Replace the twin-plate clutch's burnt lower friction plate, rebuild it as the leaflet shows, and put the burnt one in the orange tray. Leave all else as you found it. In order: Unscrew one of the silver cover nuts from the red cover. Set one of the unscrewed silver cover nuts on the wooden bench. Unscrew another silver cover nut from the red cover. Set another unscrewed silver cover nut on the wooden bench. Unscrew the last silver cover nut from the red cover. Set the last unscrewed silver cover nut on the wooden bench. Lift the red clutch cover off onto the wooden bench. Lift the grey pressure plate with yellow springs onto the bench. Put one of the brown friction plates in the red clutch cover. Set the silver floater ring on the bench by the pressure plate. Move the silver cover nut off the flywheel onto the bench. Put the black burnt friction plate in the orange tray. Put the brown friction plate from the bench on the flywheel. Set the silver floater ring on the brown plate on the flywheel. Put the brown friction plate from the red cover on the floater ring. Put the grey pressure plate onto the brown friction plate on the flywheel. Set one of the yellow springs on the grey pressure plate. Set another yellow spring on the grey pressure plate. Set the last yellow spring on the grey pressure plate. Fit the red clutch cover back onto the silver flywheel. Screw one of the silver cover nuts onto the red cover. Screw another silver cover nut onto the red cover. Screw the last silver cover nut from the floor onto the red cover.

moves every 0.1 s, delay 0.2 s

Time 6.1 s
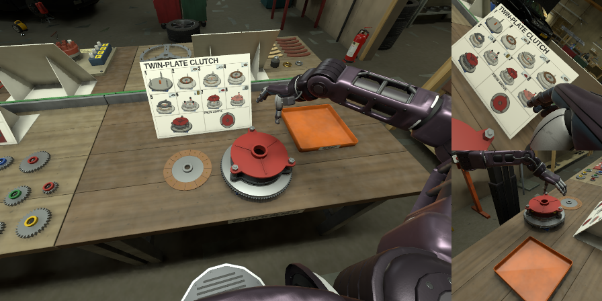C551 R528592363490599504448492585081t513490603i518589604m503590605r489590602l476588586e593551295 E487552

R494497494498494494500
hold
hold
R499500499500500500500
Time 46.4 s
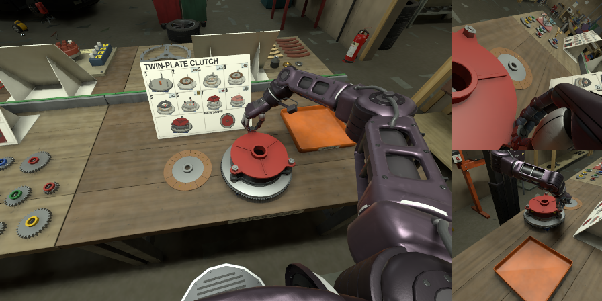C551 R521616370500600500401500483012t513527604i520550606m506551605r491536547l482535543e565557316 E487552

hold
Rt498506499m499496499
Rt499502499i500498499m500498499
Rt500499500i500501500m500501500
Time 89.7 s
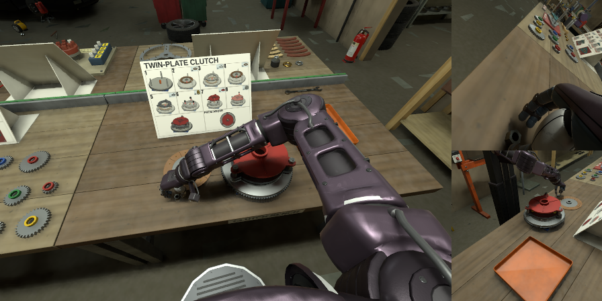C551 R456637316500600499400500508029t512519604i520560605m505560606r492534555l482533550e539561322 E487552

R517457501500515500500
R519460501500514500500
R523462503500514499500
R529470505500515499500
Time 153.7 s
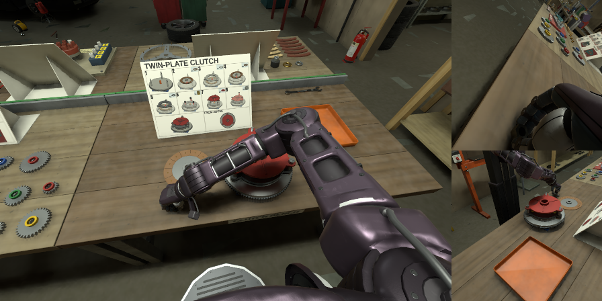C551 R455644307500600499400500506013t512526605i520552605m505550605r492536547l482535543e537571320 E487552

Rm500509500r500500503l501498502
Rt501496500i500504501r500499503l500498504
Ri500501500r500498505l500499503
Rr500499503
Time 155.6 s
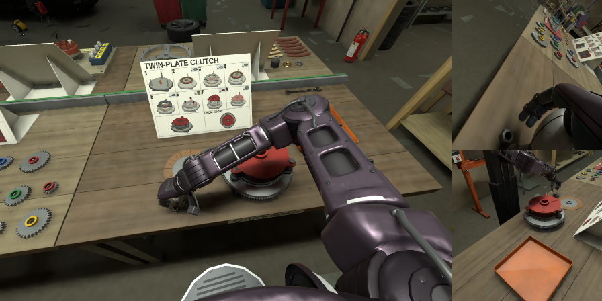C551 R458631307500600499400500510030t513518605i520560605m506561605r492534555l482533550e542561322 E487552

R519456506499507499500
R521459506499507499500
R530466508500508500500
R538473511500509500500
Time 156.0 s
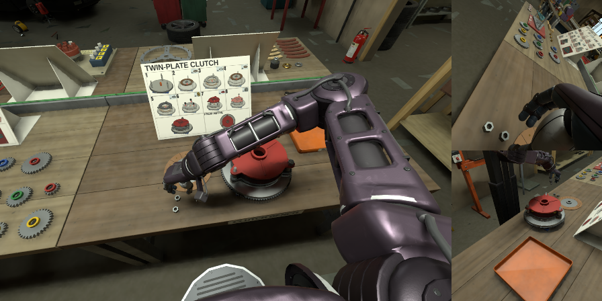C551 R467614310500600499402500520030t513518605i520560605m506561605r492534555l482533550e552549321 E487552

R544483513500510499500
R546490514500510499500
R546494514500510500500
R545495514500510500500
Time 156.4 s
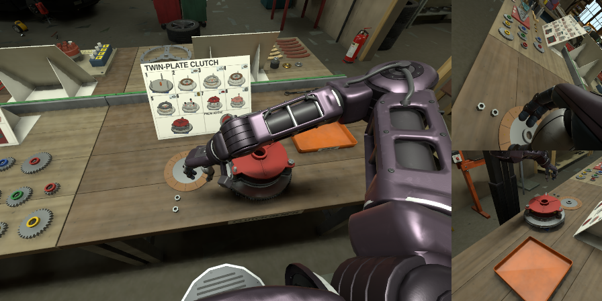C551 R482606315500600499405500532030t513518605i520560605m506561605r492534555l482533550e566544316 E487552

R545495514500510499500
R546496514500510499500
R547498513500511499500
R548500513500513499500
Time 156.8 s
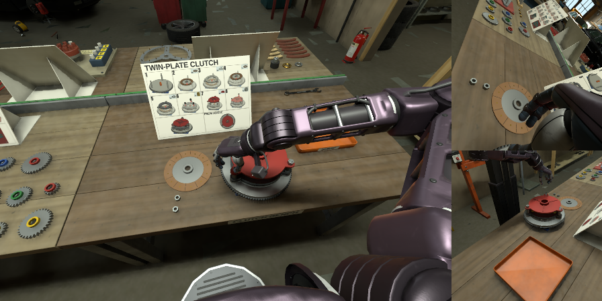C551 R501604321499600499411500545030t513518605i520560605m506561605r492534555l482533550e584543304 E487552

R548502513500513499500
R547502514500513500500
R548502514500513500500
R546501513500513499500
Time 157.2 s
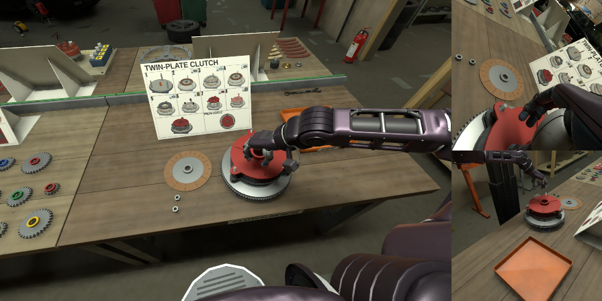C551 R524605327499600499421500562030t513518605i520560605m506561605r492534555l482533550e601547284 E487552

R545502513500515499500e514513468
R541504512500515499500e511513472
R532516509500510500500
R522526506
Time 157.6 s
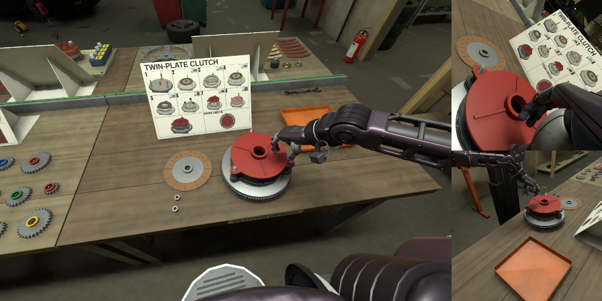C551 R541604332499600499434500575030t513518605i520560605m506561605r492534555l482533550e606549273 E487552

R511522503
R503509501500500499500
hold
hold
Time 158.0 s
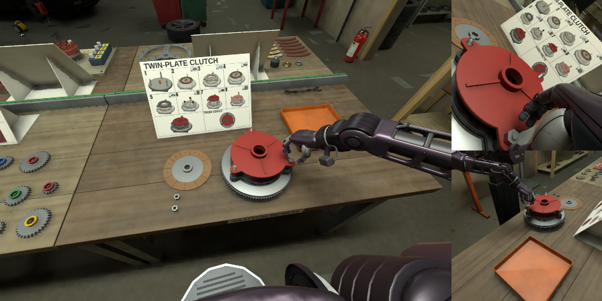C551 R549612334499600499438500579030t513518605i520560605m506561605r492534555l482533550e607551268 E487552

R499499500
hold
R499502500
R498507500
R498511500
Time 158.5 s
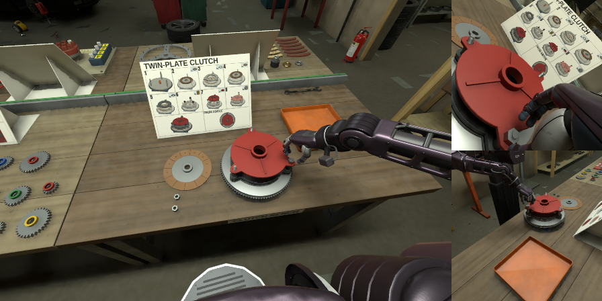C551 R549612334499600499438500579030t513518605i520560605m506561605r492534555l482533550e607551269 E487552

R499511499
R499509499
hold
hold
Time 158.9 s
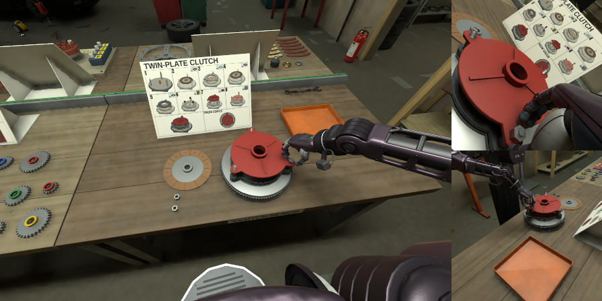C551 R549616334499600499438500579030t513518605i520560605m506561605r492534555l482533550e607551270 E487552

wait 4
R498500501
hold
R499500500
hold
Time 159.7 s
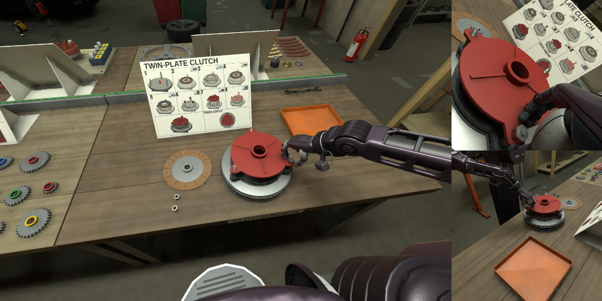C551 R549617334499600499438500578030t513518605i520560605m506561605r492534555l482533550e607551270 E487552

hold
Rt500506500i500495501m500495501
Ri500490501m500490501
Rt500506500i500495500m500493500
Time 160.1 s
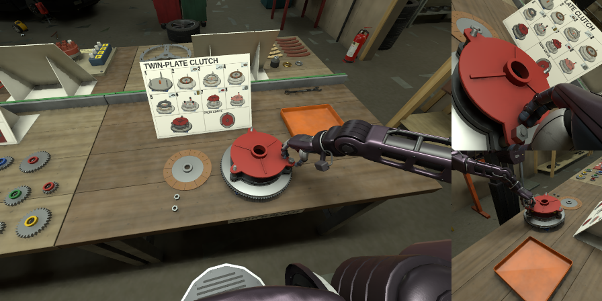C551 R549617334499600499438500579030t513518605i520560605m506560605r492534555l482533550e607551270 E487552

Rt500505499i500494499m500494499
Rt500505500
Rt500503499i500496499
Rt500508497i499494498m499496498r500501498l500500499
Rt501513495i498492497m499494497r500500497l500500498
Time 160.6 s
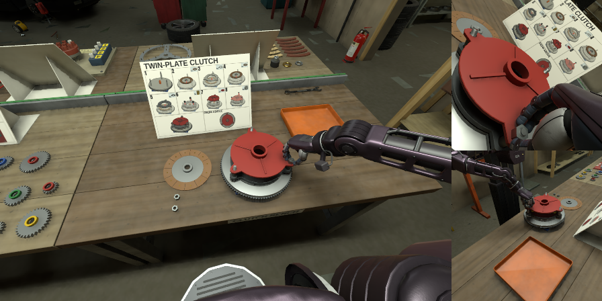C551 R549617334499600499438500579014t513525605i520552605m506552605r492534555l482533550e607551270 E487552

Rt501512496i498493498
Rr500500498l500500498
Ri499493498m500496499r500500498l501500498
Ri499492498r500500498
Rr500500498l500500498
hold
R499500499500492500500r500500498l500500498
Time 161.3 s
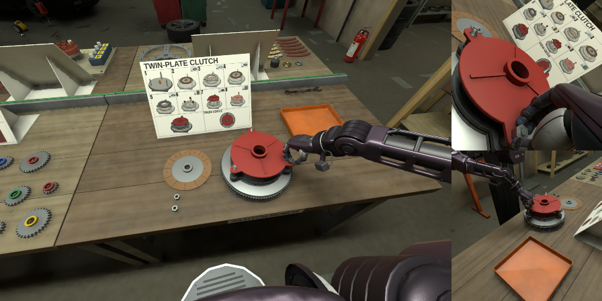C551 R549617334499600499438500579012t513526604i520551605m505549605r492534551l483533546e607551270 E487552

R499500499500479500500
R499500499500469499500
R499500500500465499500r500501499l500501499
R499500500500464500500
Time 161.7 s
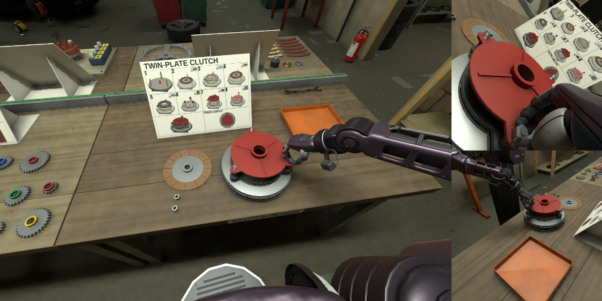C551 R549617334499600499425500566011t513526604i520551606m505550605r492534549l482533544e607551271 E487552

R499500500500464501500
R499500500500464500500
R499500500500465500500t500512497i498491497m500495498r499501499l500501499
R499500499500465500500e487497526
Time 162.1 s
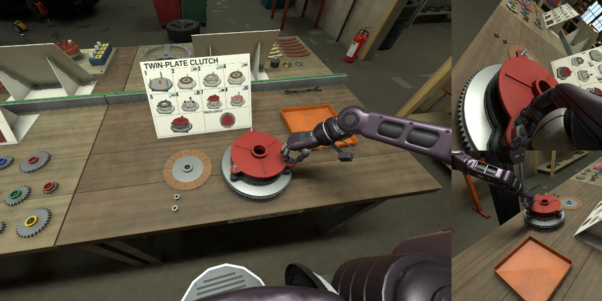C551 R549617334500600499402500521011t513526604i520551606m505549605r492534548l482534543e604551277 E487552

R499500499500464499500
R499500500501464499500
R499500500501465500500
R500500500500464500500
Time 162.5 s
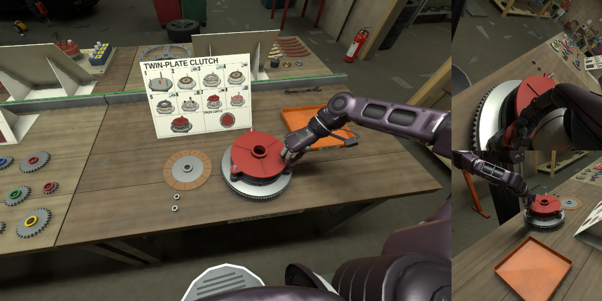C551 R549617334500600499406500465011t513527604i520551606m505549605r491535547l482535542e597550290 E487552

R499500500500465499500
R499501500500464499500
R499501500500465499500e466463530
R500500501501465499500t499511496m500497499r500501500e461458530
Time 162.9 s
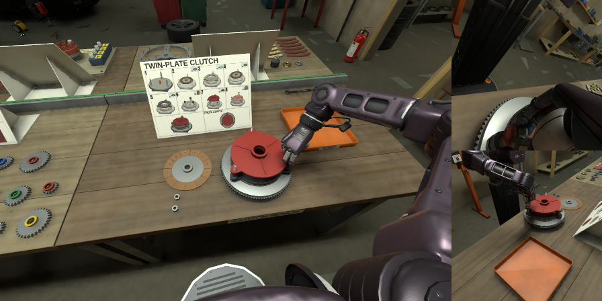C551 R548617334500600499435499424011t513526604i520551606m505549604r491535547l482535542e589549300 E487552

R500500500501465499500e463467523
R499501499502472499500e474481515
R499501499501486499500
R499501500501496500500
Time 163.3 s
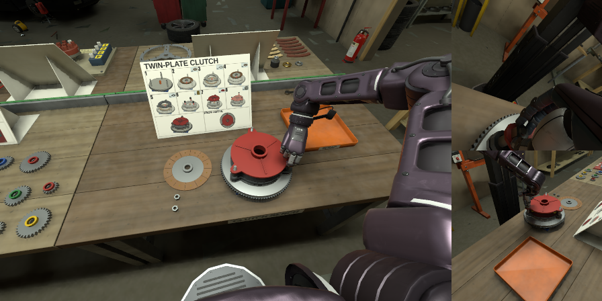C551 R549616334501600500476500403011t513527604i520551606m505549605r491536547l482535542e576535309 E487552

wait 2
Rt500509498i499493498
Rt500503499i500497499m500499499
Rt500499500i500501500m500501500
Rt500497500i499503500m500503500
Rt500495500i500505500m500505500
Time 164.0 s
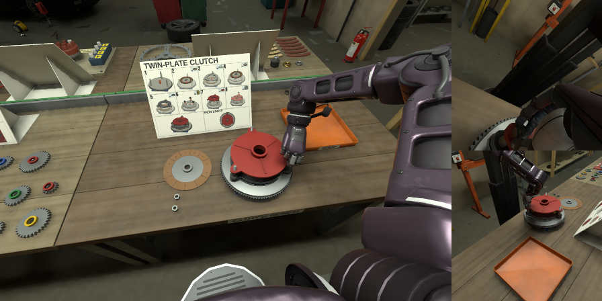C551 R548616334500600500480501402012t512526604i521551606m505549605r491536547l482535542e575535310 E487552

Rt500492500i500509499m500511500r500500501l500499503
Rt500495500i500509499m500508500r500498505l500499502
Ri500505500r500499504l501498505
Ri499500500m501503501r500498504l500499502
